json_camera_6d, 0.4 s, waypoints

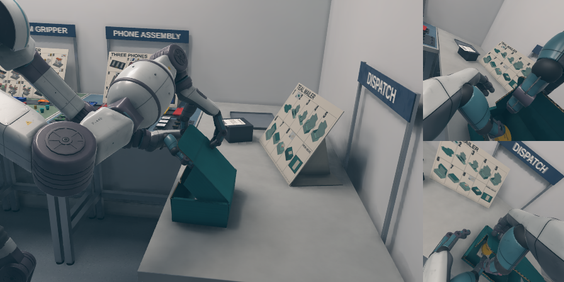R -37 -6 1181, -14 92 36, 99 14 3, 64, tips 21 16 153, 30 100 154, 6 100 155. L -43 54 1246, 79 58 -17, -41 31 -86, 85, tips 21 -5 153, 30 -111 155, 6 -111 154. Base. Camera 1447, 4 -93 -36
{"right": {"position": [-0.037, -0.006, 1.181], "rotation": [0.021, -0.357, 0.934, 0.989, 0.142, 0.032], "gripper": 0.064, "thumb": [0.021, 0.016, 0.153], "index": [0.030, 0.100, 0.154], "middle": [0.006, 0.100, 0.155]}, "left": {"position": [-0.043, 0.054, 1.246], "rotation": [0.450, -0.752, -0.482, -0.408, 0.307, -0.860], "gripper": 0.085, "thumb": [0.021, -0.005, 0.153], "index": [0.030, -0.111, 0.155], "middle": [0.006, -0.111, 0.154]}, "base": [0.000, 0.000, 0.000]}

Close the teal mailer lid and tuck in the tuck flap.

{"right": {"position": [-0.038, -0.007, 1.182], "rotation": [0.021, -0.357, 0.934, 0.989, 0.142, 0.032], "gripper": 0.064, "thumb": [0.021, 0.016, 0.153], "index": [0.030, 0.100, 0.154], "middle": [0.006, 0.101, 0.155]}, "left": {"position": [-0.078, 0.027, 1.311], "rotation": [0.447, -0.754, -0.481, -0.403, 0.310, -0.861], "gripper": 0.085, "thumb": [0.021, -0.006, 0.153], "index": [0.030, -0.111, 0.155], "middle": [0.006, -0.111, 0.154]}, "base": [0.000, 0.000, 0.000]}
